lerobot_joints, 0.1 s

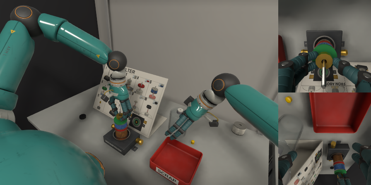R joints 87 79 -48 110 115 -76 -125, 467 -166 161, 3 50 -86, -100 5 0, 110, tips 0 -65 145, 12 62 147, -12 63 147. L joints 153 51 -119 111 -50 62 148, 413 65 157, -1 0 -100, 18 98 0, 27, tips 0 23 145, 12 -20 147, -12 -21 147. Torso joints 427. Base. Camera 0 -261 563, 76 43 -50, 49 -87 0
{"right_j1.pos": 86.7, "right_j2.pos": 79.3, "right_j3.pos": -48.3, "right_j4.pos": 110.1, "right_j5.pos": 114.6, "right_j6.pos": -75.8, "right_j7.pos": -125.3, "right_grip.pos": 87, "right_thumb_x.pos": 0.0, "right_thumb_y.pos": -64.5, "right_thumb_z.pos": 145.2, "right_index_x.pos": 11.5, "right_index_y.pos": 62.4, "right_index_z.pos": 146.8, "right_middle_x.pos": -11.5, "right_middle_y.pos": 63.1, "right_middle_z.pos": 146.6, "left_j1.pos": 153.3, "left_j2.pos": 50.6, "left_j3.pos": -119.0, "left_j4.pos": 111.2, "left_j5.pos": -50.3, "left_j6.pos": 62.3, "left_j7.pos": 147.7, "left_grip.pos": 22, "left_thumb_x.pos": 0.0, "left_thumb_y.pos": 23.5, "left_thumb_z.pos": 145.2, "left_index_x.pos": 11.5, "left_index_y.pos": -20.5, "left_index_z.pos": 146.7, "left_middle_x.pos": -11.5, "left_middle_y.pos": -21.4, "left_middle_z.pos": 146.9, "t1.pos": 427.4, "forward.pos": 0.0, "left.pos": 0.0, "turn_left.pos": 0.0}

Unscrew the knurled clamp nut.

{"right_j1.pos": 86.8, "right_j2.pos": 79.3, "right_j3.pos": -48.3, "right_j4.pos": 110.1, "right_j5.pos": 114.6, "right_j6.pos": -75.8, "right_j7.pos": -125.3, "right_grip.pos": 88, "right_thumb_x.pos": 0.0, "right_thumb_y.pos": -65.2, "right_thumb_z.pos": 145.1, "right_index_x.pos": 11.5, "right_index_y.pos": 62.8, "right_index_z.pos": 146.7, "right_middle_x.pos": -11.5, "right_middle_y.pos": 63.4, "right_middle_z.pos": 146.5, "left_j1.pos": 150.0, "left_j2.pos": 52.0, "left_j3.pos": -114.6, "left_j4.pos": 111.3, "left_j5.pos": -53.5, "left_j6.pos": 65.1, "left_j7.pos": 129.7, "left_grip.pos": 26, "left_thumb_x.pos": 0.0, "left_thumb_y.pos": 27.4, "left_thumb_z.pos": 145.2, "left_index_x.pos": 11.5, "left_index_y.pos": -25.0, "left_index_z.pos": 146.7, "left_middle_x.pos": -11.5, "left_middle_y.pos": -26.4, "left_middle_z.pos": 146.9, "t1.pos": 427.4, "forward.pos": 0.0, "left.pos": -0.1, "turn_left.pos": 0.0}
